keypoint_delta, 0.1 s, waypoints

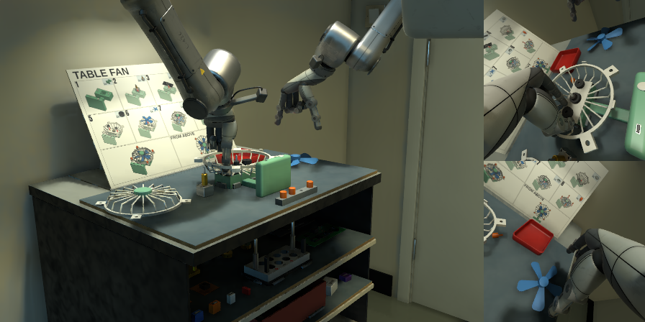R 137 233 1298, 0 100 0, -73 0 68, 74, tips 9 -10 133, 17 112 134, 6 47 80, -11 43 71. L -40 284 1095, 0 100 0, 8 0 -100, 14, tips 15 -29 134, 17 -72 136, 7 -47 79, -11 -43 71. Camera 346, 0 25 97, 100 2 0

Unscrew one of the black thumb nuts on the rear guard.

R500499500497500503503501496i500500500m500500500r500500499 L499500500501500507502500493t501496500i500506500m499500501r500500500
